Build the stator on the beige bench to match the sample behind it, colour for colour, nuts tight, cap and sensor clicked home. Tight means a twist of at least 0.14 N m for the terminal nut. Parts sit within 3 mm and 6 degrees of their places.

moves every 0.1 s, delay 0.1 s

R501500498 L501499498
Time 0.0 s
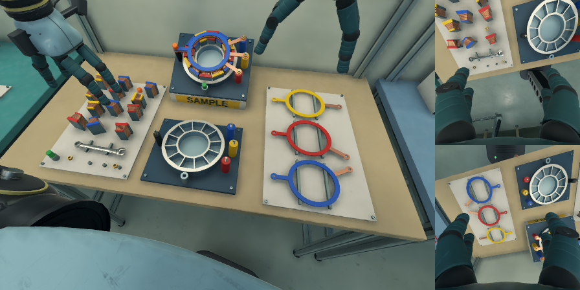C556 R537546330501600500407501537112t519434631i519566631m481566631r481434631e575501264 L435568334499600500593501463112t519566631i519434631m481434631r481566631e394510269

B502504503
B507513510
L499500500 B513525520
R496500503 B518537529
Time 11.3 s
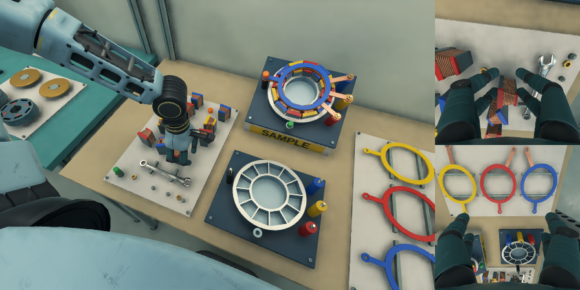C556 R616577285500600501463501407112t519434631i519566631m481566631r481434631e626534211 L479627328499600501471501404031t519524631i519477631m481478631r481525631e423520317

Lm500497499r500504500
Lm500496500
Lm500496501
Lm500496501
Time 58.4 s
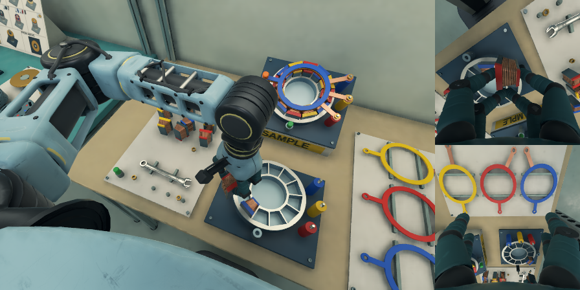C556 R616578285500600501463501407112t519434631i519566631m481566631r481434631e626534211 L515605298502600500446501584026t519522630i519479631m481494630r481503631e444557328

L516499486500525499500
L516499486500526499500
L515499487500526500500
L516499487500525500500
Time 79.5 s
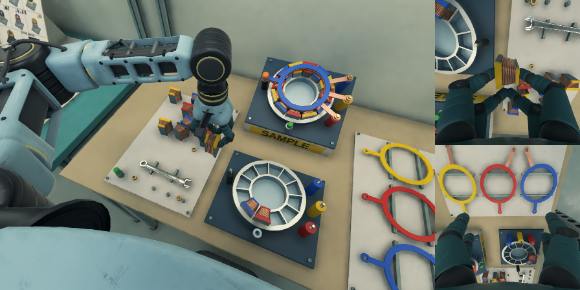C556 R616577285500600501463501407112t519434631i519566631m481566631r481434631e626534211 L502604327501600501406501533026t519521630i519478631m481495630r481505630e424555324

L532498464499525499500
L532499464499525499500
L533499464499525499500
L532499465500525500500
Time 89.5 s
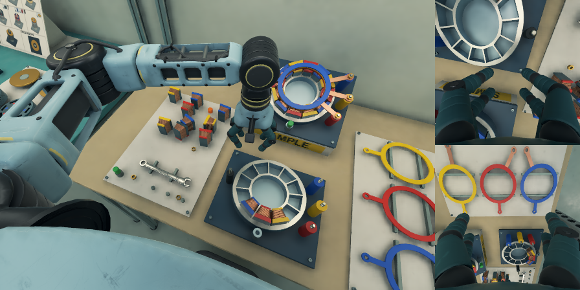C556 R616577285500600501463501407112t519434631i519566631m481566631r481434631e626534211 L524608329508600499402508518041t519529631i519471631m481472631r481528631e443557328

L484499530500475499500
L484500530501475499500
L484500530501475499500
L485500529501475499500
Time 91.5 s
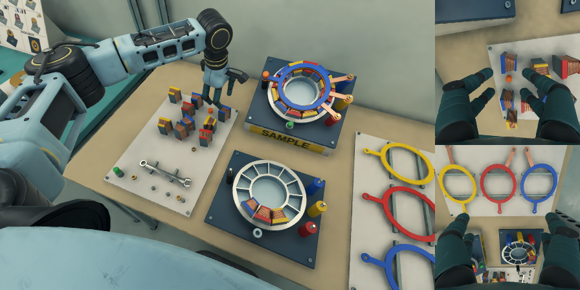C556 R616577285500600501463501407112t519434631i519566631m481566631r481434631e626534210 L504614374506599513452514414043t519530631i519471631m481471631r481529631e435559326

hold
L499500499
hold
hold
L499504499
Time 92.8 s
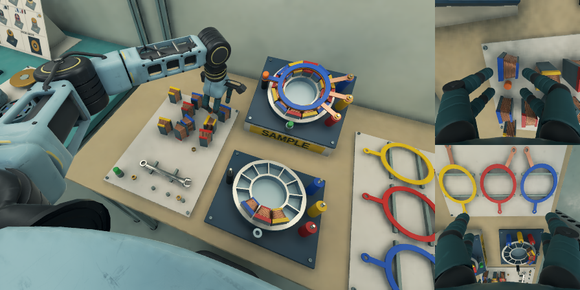C556 R616577285500600501463501407112t519434631i519566631m481566631r481434631e626534210 L504624375506599513453514413043t519530631i519471631m481471631r481529631e436563326

L499512499
hold
hold
hold
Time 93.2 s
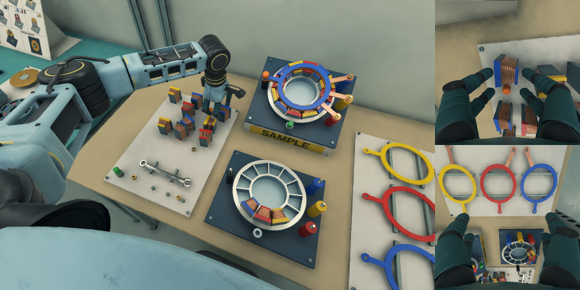C556 R616577285500600501463501407112t519434631i519566631m481566631r481434631e626534210 L504628375506599513453514413043t519530631i519471631m481471631r481529631e436565325

hold
Lt500495500i500505500m500505500r500495500
hold
Lt500495500m500505500r500495500
Lt500495500i500505500m500505500r500495500
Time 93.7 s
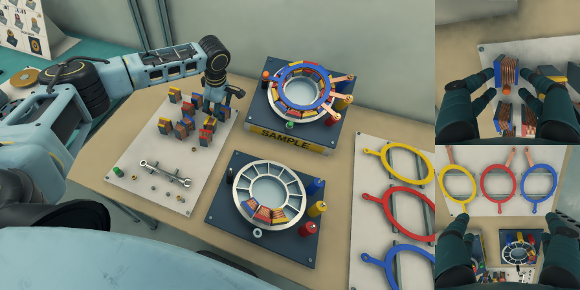C556 R616577285500600501463501407112t519434631i519566631m481566631r481434631e626534211 L504628375506599513453515413034t519525631i519475631m481475631r481525631e436565325

Lt500495500i500505500m500505500r500495500
Lt500495500m500505500r500495500
Lt500501500i500499500m500505500r500495500
Lm500505500r500495500
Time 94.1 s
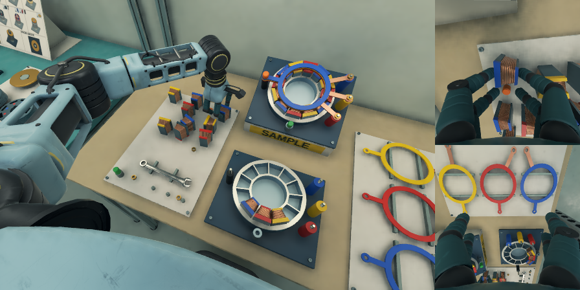C556 R616577285500600501463501407112t519434631i519566631m481566631r481434631e626534211 L504628375506599513453515413030t519522631i519476631m481480631r481520631e436565326

Lm500505500r500495500
Lm500505500r500495500
Lm500505500r500495500
Lm500505500r500495500
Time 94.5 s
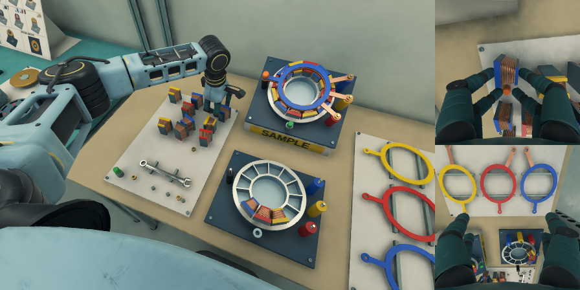C556 R616577285500600501463501407112t519434631i519566631m481566631r481434631e626534211 L504628375506599513453515413033t519524631i519475631m481486631r481514631e436565325

Lm500505500r500495500
Lm500505500r500495500
Lm500505500r500495500
Lm500505500r500495500
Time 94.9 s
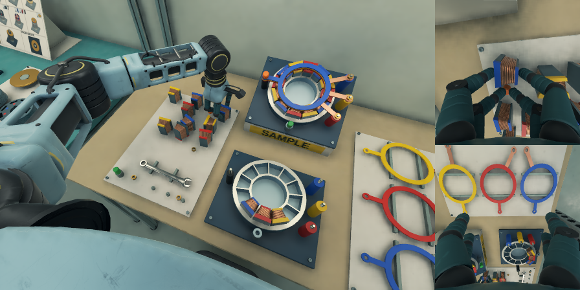C556 R616577285500600501463501407112t519434631i519566631m481566631r481434631e626534211 L504628375506599513453515413033t519524631i519475631m481492631r481509631e436565326

Lt500495499i500507499m500506498r500494498
Lt500485495i500523492m500519489r500481489
Lt500499500i500502500m500502499r500498499
Lt500490497i500516495m500516492r500484492
L499497499t500481492i500530486m500528482r500472482
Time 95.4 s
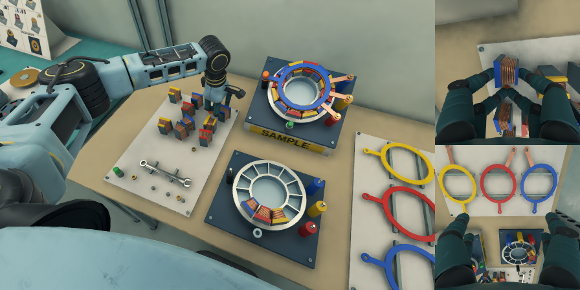C556 R616577285500600501463501407112t519434631i519566631m481566631r481434631e626534210 L504628375506599513453514413028t519521630i519477631m481495630r481505630e436565325

L499494499t500474488i500538479m500535473r500465473
L499489499m500534474
L499485499t500476489m500534474
L499483499r500466474
L499482499
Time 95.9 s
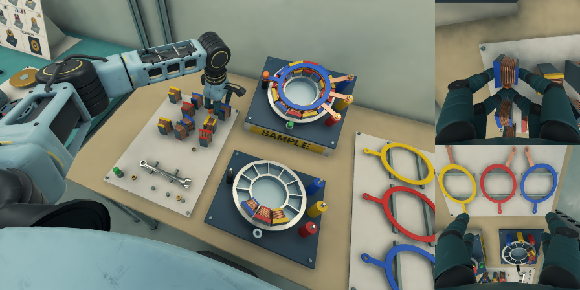C556 R616577285500600501463501407112t519434631i519566631m481566631r481434631e626534210 L504624374506599513453515413027t519520630i519478631m481495630r481505630e436563325

L499484499
L499488499
L498492499
hold
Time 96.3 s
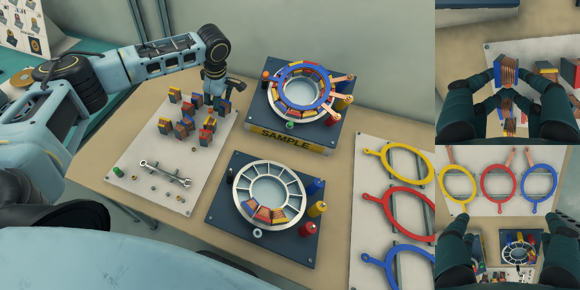C556 R616577285500600501463501407112t519434631i519566631m481566631r481434631e626534210 L504621374506599513453515413027t519520630i519478631m481495630r481505630e435562326

L499497499
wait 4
L500498498
hold
hold
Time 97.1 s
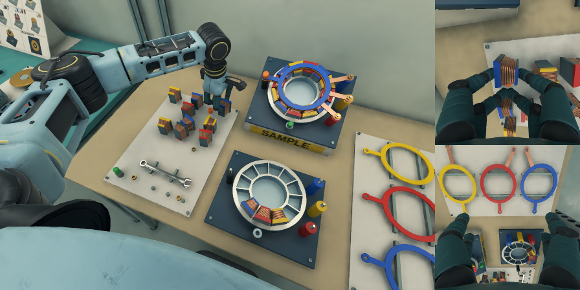C556 R616577285500600501463501407112t519434631i519566631m481566631r481434631e626534210 L504620374506599513453514413027t519520630i519478631m481495630r481505630e435562326

hold
L499493499e501494501
L499486499
L499477499
L500471497
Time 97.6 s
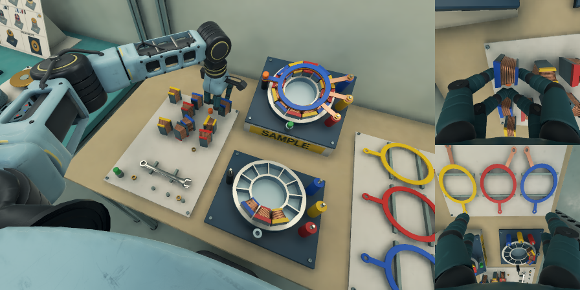C556 R616577285500600501463501407112t519434631i519566631m481566631r481434631e626534210 L504619374506599513453515413027t519520630i519478631m481495630r481505630e435560326

L503467491500504499500
L507466484500509499500
L512471476499515500500
L515476472500519500500
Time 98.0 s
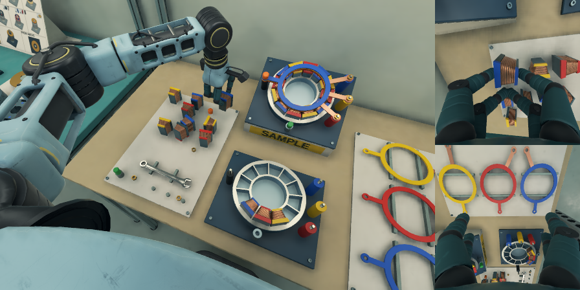C556 R616577285500600501463501407112t519434631i519566631m481566631r481434631e626534210 L505611372507599513450515415027t519520630i519478631m481495630r481505630e434558326

L517485467500521500500
L518491465500523500500
L519496463499524500500
L519497464499525500500
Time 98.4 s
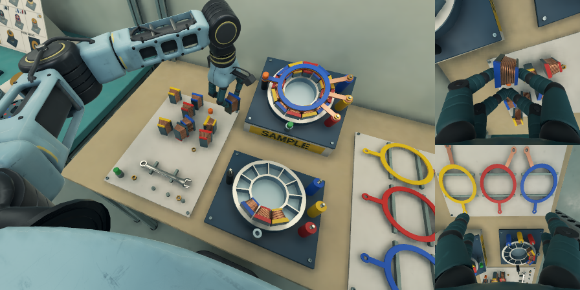C556 R616577285500600501463501407112t519434631i519566631m481566631r481434631e626534210 L511605362510599512431515429027t519520630i519478631m481495630r481505630e435557327

L519498463499525500500e508499502
L519498463499525500500e509499502
L519499462500525500500e510499502
L520499463500525500500
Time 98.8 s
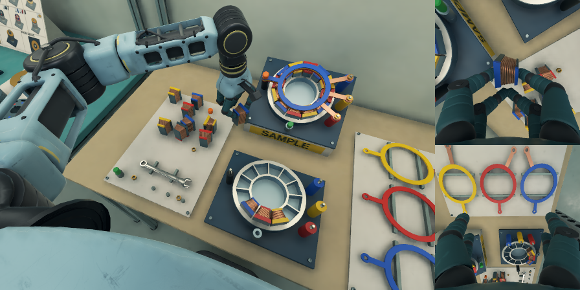C556 R616577285500600501463501407112t519434631i519566631m481566631r481434631e626534210 L517605352512599508416514448027t519520630i519478631m481495630r481505630e436557327

L520499463500525500500
L520499463499525500500
L519498462499526500500
L518498463499525500500
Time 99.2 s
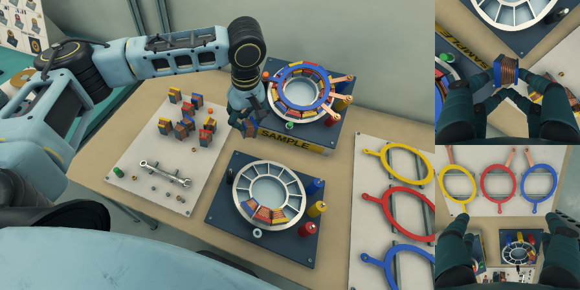C556 R616577285500600501463501407112t519434631i519566631m481566631r481434631e626534210 L524605339513599505404514475027t519520630i519478631m481495630r481505630e442557328

L519498463499525499500
L519499464500525499500t500477490i500538478
L520499463500525499500
L519499464500525500500
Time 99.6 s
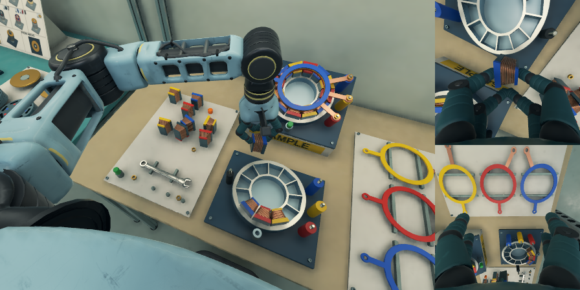C556 R616577285500600501463501407112t519434631i519566631m481566631r481434631e626534210 L530605328514599501401514502027t519520630i519478631m481495630r481505630e447558328

L519498464500525500500
L519498464500525500500
L519498464499525500500e526498499
L519498464499525500500e527498498
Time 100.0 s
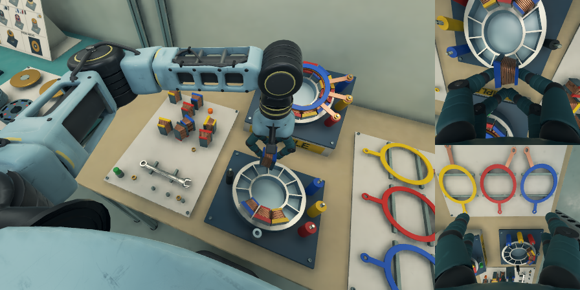C556 R616577285500600501463501407112t519434631i519566631m481566631r481434631e626534211 L537605317513599497405514529027t519520630i519478631m481495630r481505630e455558328

L519498464499525500500e528498497
L519498464500525500500e529499495
L519498463500525499500e529499494
L518498463500525499500
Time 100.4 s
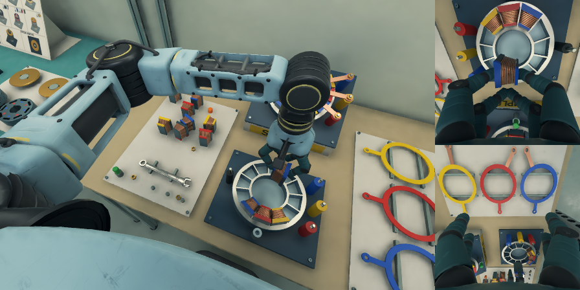C556 R615576285500600501463501407112t519434631i519566631m481566631r481434631e626534211 L542604307512599494414513550027t519520630i519478631m481495630r481505630e461557327

L517500463499524499500
L516502466499523500500
L513507472500518500500
L510512478500513500500
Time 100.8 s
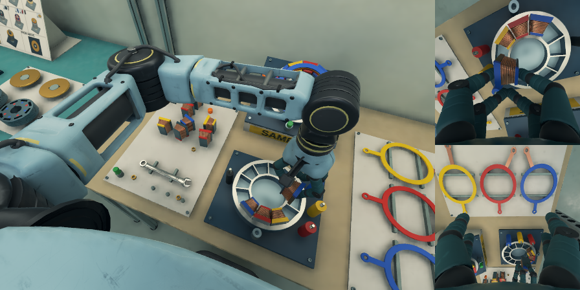C556 R615577285500600501463501407112t519434631i519566631m481566631r481434631e626534211 L549605295510599491433514573026t519520630i519478631m481495630r481505630e472558324

L506518486
L502521492
L499524496500502500500
L498524498
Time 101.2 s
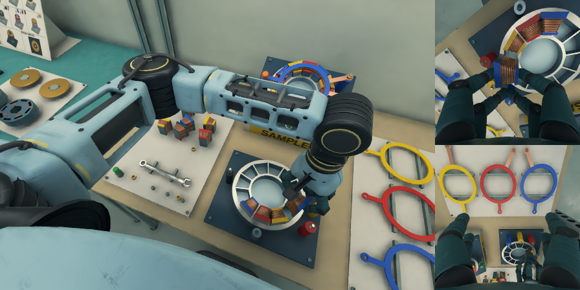C556 R615577285500600501463501407112t519434631i519566631m481566631r481434631e626534211 L551611290509599490439513578026t519520630i519478631m481495630r481505630e475561323

L498520498
L498515499
L499509499
hold
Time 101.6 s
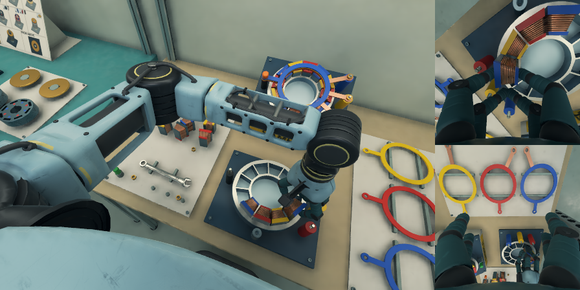C556 R615577285500600501463501407112t519434631i519566631m481566631r481434631e626534211 L551617290509599490440513579026t519520630i519478631m481495630r481505630e474564322

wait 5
L498498500
hold
hold
L498500500
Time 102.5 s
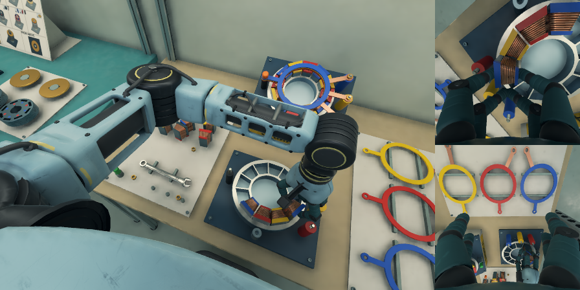C556 R615577285500600501463501407112t519434631i519566631m481566631r481434631e626534211 L551618290509599490440513579026t519520630i519478631m481495630r481505630e474564322

L498501500
L498502499
L498502499
L499503499
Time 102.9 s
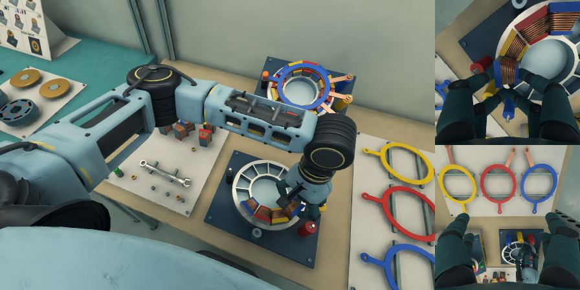C556 R615577285500600501463501407112t519434631i519566631m481566631r481434631e626534211 L551619290509599490440513579026t519520630i519478631m481495630r481505630e474564322

L499503499
hold
hold
hold
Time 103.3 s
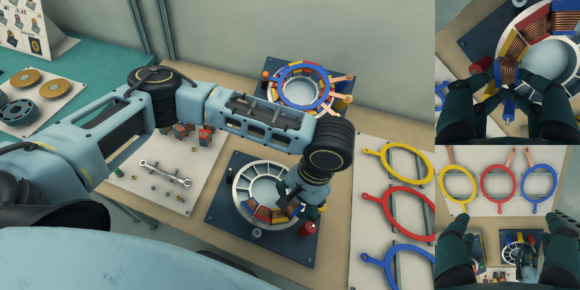C556 R615577285500600501463501407112t519434631i519566631m481566631r481434631e626534211 L551620290509599490440513579026t519520630i519478631m481495630r481505630e474565322

hold
L499501500
L499503500
L499506500
L499507499
L499508499
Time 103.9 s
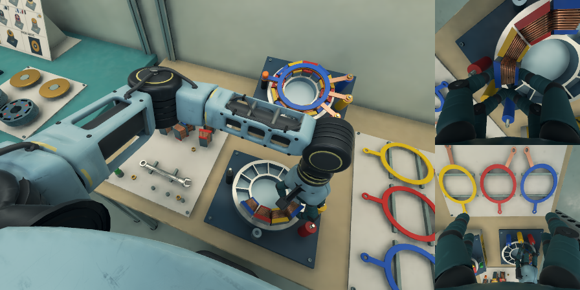C556 R615577285500600501463501407112t519434631i519566631m481566631r481434631e626534211 L551622290509599490440513579026t519520630i519478631m481495630r481505630e474566322

L499508499500499500500
L499507499
L499505499
L499503499
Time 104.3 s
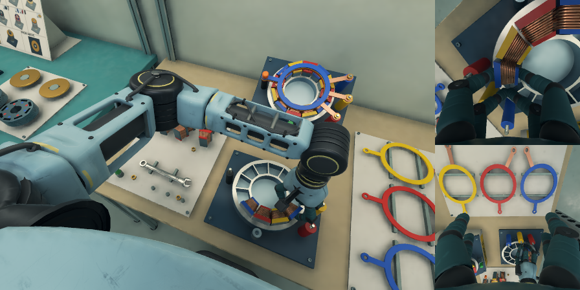C556 R615577285500600501463501407112t519434631i519566631m481566631r481434631e626534211 L551625290509599490439513578026t519521630i519478631m481495630r481505630e474567321

hold
hold
hold
L499500499t500488496i500521491m500519489r500481489
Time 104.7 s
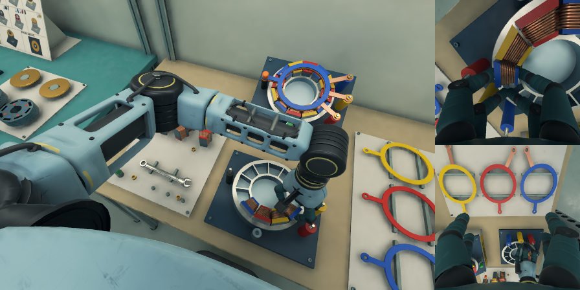C556 R615577285500600501463501407112t519434631i519566631m481566631r481434631e626534211 L551625290509599490439513578026t519520630i519478631m481495630r481505630e475567321

Lt500501500i500501500m500501500r500501500
Lt500502500i500498500m500498500r500502500
Lt500504500i500496500m500496500r500504500
Lt500509501i500491500m500485500r500514500
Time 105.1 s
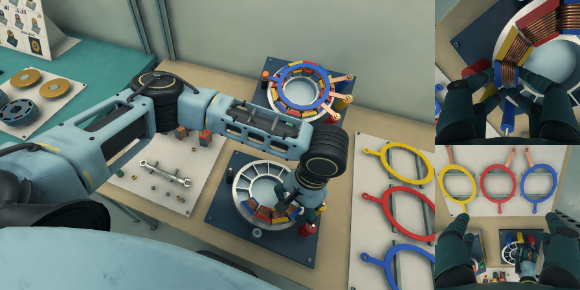C556 R615577285500600501463501407112t519434631i519566631m481566631r481434631e626534211 L551625290509599490439513578031t519523630i519476631m481493631r481508631e475567321

L498500500t500511501i500491500m500481500r500519500
Lt500506501i500496500m500483500
Lt500498500i500502500
Lt500495500i500504500m500495500
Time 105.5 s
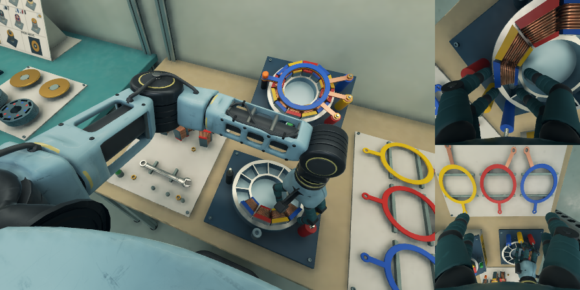C556 R615577285500600501463501407112t519434631i519566631m481566631r481434631e626534211 L551625290509599490439513578046t519532631i519469631m481475631r481525631e474567321

Lr500502500
hold
hold
L499493499
L499486499
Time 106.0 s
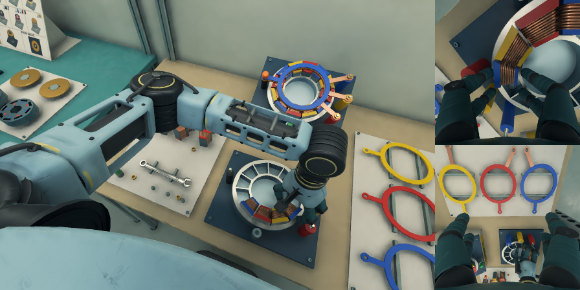C556 R615577285500600501463501407112t519434631i519566631m481566631r481434631e626534211 L551625290509599490439513578039t519528631i519472631m481473631r481527631e474567321

L498476499
L497470500e500484504
L493466505500499500500
L489466512500497500500
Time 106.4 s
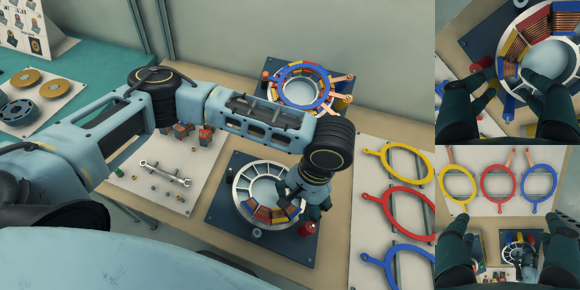C556 R615577285500600501463501407112t519434631i519566631m481566631r481434631e626534211 L551617290509599490439514578039t519528631i519472631m481473631r481527631e474563323

L483470522501496501500
L478475529501494501500m500499500r500501500
L472483538501492502500
L468490543502491502500
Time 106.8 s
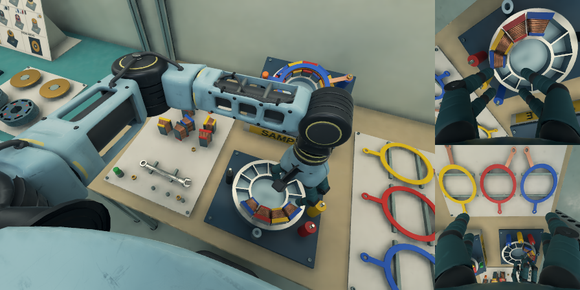C556 R615577285500600501463501407112t519434631i519566631m481566631r481434631e626534211 L545609298509599491434513574039t519527631i519472631m481473631r481527631e467559326

L465496548502490502500
L464498549502489502500t500501500i500499500m500499500
L463500549502489502500
L462500548502489502500r500501500
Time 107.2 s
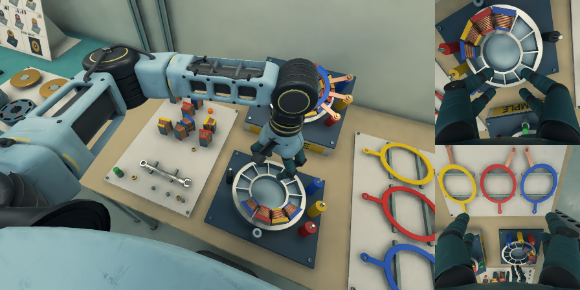C556 R615577285500600501463501407112t519434631i519566631m481566631r481434631e626534211 L535608314508599494426510567040t519528631i519472631m481472631r481528631e455558328

L462500548502489503500
L462500549502489503500m500499500e467493500
L463499550502489503500
L463499551502489503500t500501500r500501500
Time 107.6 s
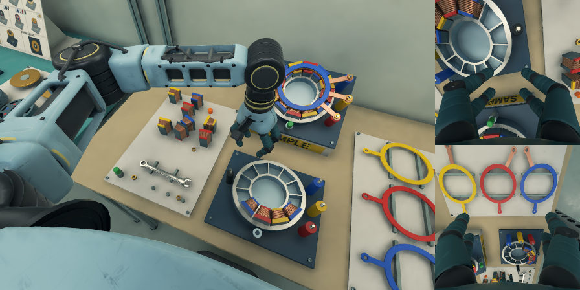C556 R616577285500600501463501407112t519434631i519566631m481566631r481434631e626534211 L523608329506600496419507558041t519528631i519471631m481472631r481528631e444557328

L463499550502489503500
L462500550502489502500i500499500m500499500
L462500549502489502500
L462501549502489502500
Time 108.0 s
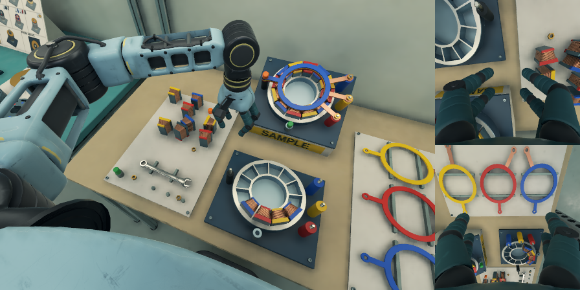C556 R616577285500600501463501407112t519434631i519566631m481566631r481434631e626534211 L512608345504600498412504548042t519529631i519471631m481471631r481529631e436556327

L465502546502490503500
L469506541501491503500
L475512533501493502500
L481519525501495501500
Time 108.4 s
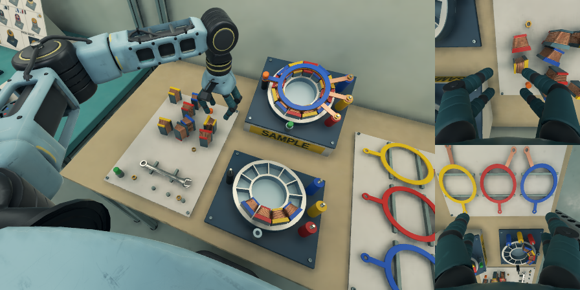C556 R616577285500600501463501407112t519434631i519566631m481566631r481434631e626534211 L503609357502600499408502539042t519529631i519471631m481471631r481529631e433556326

L486519518
L491515512501498501500
L494509506
hold
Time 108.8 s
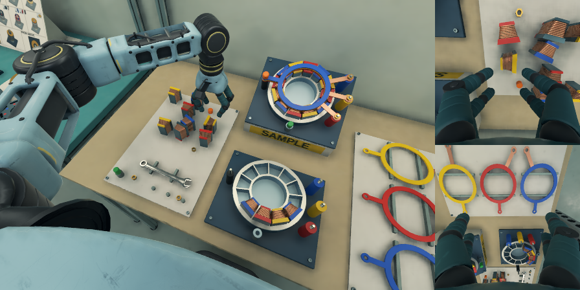C556 R616577285500600501463501407112t519434631i519566631m481566631r481434631e626534210 L499615364501600500407501536042t519529631i519471631m481471631r481529631e432558326

hold
L499500500
hold
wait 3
L499505499e501499500
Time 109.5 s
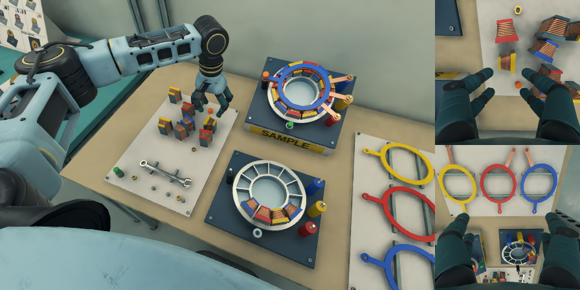C556 R616577285500600501463501407112t519434631i519566631m481566631r481434631e626534211 L499616364500600500407500536042t519529631i519471631m481471631r481529631e432558326

L500511498e501501500
L500518498
L500522498500499500500
L500524498
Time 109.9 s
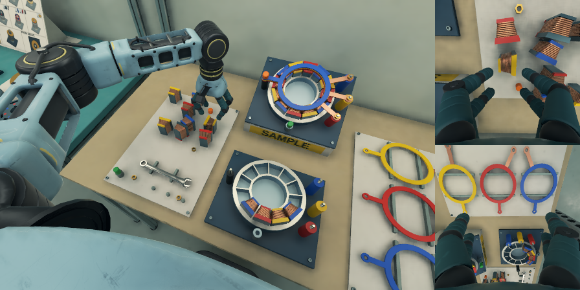C556 R616577285500600501463501407112t519434631i519566631m481566631r481434631e626534211 L499620364500600500407500536042t519529631i519471631m481471631r481529631e433559326

L499523498
L499520498
L499515498
L499509499
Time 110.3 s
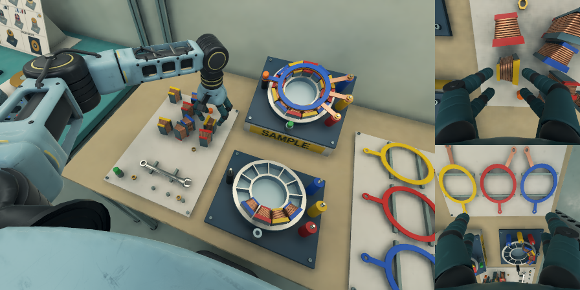C556 R616577285500600501463501407112t519434631i519566631m481566631r481434631e626534211 L499627363500600500406500535042t519529631i519471631m481471631r481529631e433561325

hold
hold
hold
hold
Lt500495500i500505500m500505500r500495500
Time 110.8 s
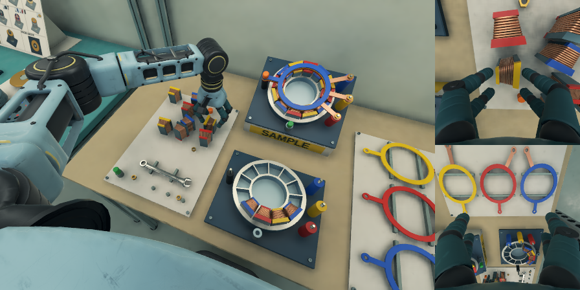C556 R616577285500600501463501407112t519434631i519566631m481566631r481434631e626534211 L499628364500600500406500535042t519529631i519471631m481471631r481529631e433562325

hold
Lt500495500
Lt500495500i500505500m500505500r500495500
Lt500495500i500505500m500505500r500496500
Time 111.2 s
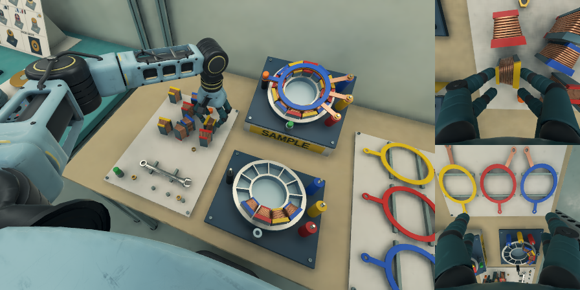C556 R616577285500600501463501407112t519434631i519566631m481566631r481434631e626534211 L499628364500600500406500535032t519524631i519476631m481476631r481524631e433562325

Lt500501500i500505500r500496500
Lt500501500i500499500m500505500r500496500
Li500499500m500504500r500496500
Lm500504500r500496500
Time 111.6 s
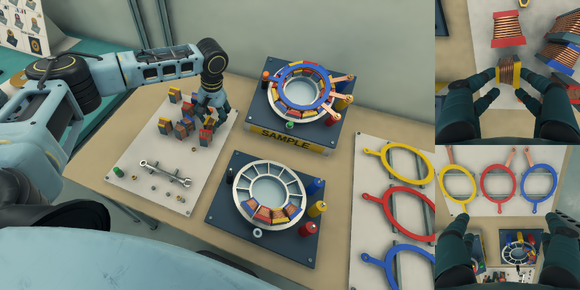C556 R616577285500600501463501407112t519434631i519566631m481566631r481434631e626534211 L499628364500600500406500535032t519524631i519476631m481481631r481519631e433562325

Lm500504500r500496500
Lm500504500r500496500
Lm500504500r500496500
Lm500504500r500496500
